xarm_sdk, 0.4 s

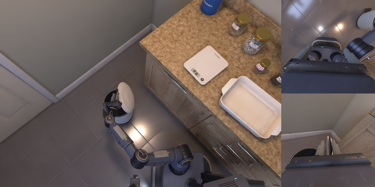R 549 -593 590, -7 -95 -31, -84 -11 52, 24. L 377 -4 783, 0 0 -100, 0 -100 0, 110. Camera 375 -140 1968, 0 -32 -95, -100 -5 2
right.set_servo_cartesian([549.1, -592.6, 589.6, 120.8, -52.3, -29.6])
right.set_gripper_position(186)
left.set_servo_cartesian([377.4, -4.3, 783.0, -179.9, 0.1, 0.0])
left.set_gripper_position(850)

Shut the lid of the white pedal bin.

right.set_servo_cartesian([606.4, -583.3, 547.1, 100.8, -43.4, -7.1])
left.set_servo_cartesian([377.3, -4.4, 783.1, -180.0, 0.1, 0.0])
